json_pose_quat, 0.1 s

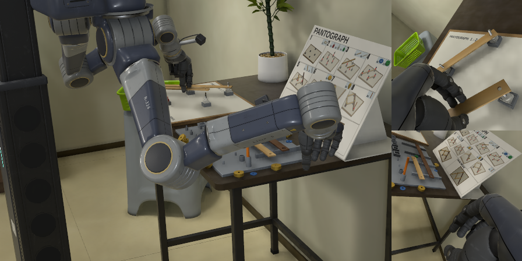R 354 -472 129, 6 30 -95, 70 66 26, 20, tips 15 30 124, 21 64 126, 4 64 125, -12 65 122, -28 67 109. L 471 366 76, 2 -2 -100, -64 -77 0, 14, tips 14 -31 124, 24 -60 126, 6 -61 125, -10 -43 56, -22 -42 51. Base. Camera -366 -1489 629, 40 86 -33, 90 -44 -6
{"right": {"position": [0.354, -0.472, 0.129], "rotation": [0.030, -0.381, -0.911, -0.154], "gripper": 0.020, "thumb": [0.015, 0.030, 0.124], "index": [0.021, 0.064, 0.126], "middle": [0.004, 0.064, 0.125], "ring": [-0.012, 0.065, 0.122], "little": [-0.028, 0.067, 0.109]}, "left": {"position": [0.471, 0.366, 0.076], "rotation": [0.005, 0.940, -0.341, 0.011], "gripper": 0.014, "thumb": [0.014, -0.031, 0.124], "index": [0.024, -0.060, 0.126], "middle": [0.006, -0.061, 0.125], "ring": [-0.010, -0.043, 0.056], "little": [-0.022, -0.042, 0.051]}, "base": [0.000, 0.000, 0.000]}

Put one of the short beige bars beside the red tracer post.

{"right": {"thumb": [0.015, 0.029, 0.124], "index": [0.021, 0.064, 0.125], "middle": [0.004, 0.065, 0.125]}, "left": {"position": [0.471, 0.366, 0.071], "rotation": [0.009, 0.938, -0.345, 0.019], "gripper": 0.000, "thumb": [0.019, -0.059, 0.113], "index": [0.021, -0.044, 0.120], "middle": [0.005, -0.049, 0.119], "ring": [-0.010, -0.044, 0.056], "little": [-0.021, -0.041, 0.051]}}
